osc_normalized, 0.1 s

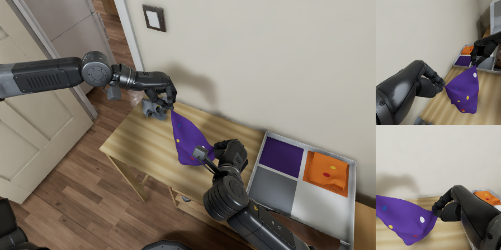R 485 -35 1060, 36 55 -75, 91 -39 15, 0, tips 14 40 125, 23 49 125, 7 51 126, -10 43 56, -22 42 51. L 511 142 1144, 8 -32 -95, -76 59 -26, 0, tips 12 -40 125, 24 -48 125, 6 -48 125, -10 -43 56, -22 -42 51. Base. Camera 182 -123 1613, 50 31 -81, 47 -88 -5

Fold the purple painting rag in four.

[0.000, -0.026, 0.030, -0.065, 0.003, 0.039, 1.00, 0.000, 0.000, 0.000, 0.000, 0.000, 0.000, 0.000, 0.000, 0.000, 0.000, 0.000, 0.000, 0.000, 0.000, 0.000, -0.007, -0.013, -0.021, -0.007, 0.000, 0.107, 1.00, 0.000, 0.000, 0.000, 0.000, 0.000, 0.000, 0.000, 0.000, 0.000, 0.000, 0.000, 0.000, 0.000, 0.000, 0.000, 0.000, 0.000, 0.000]
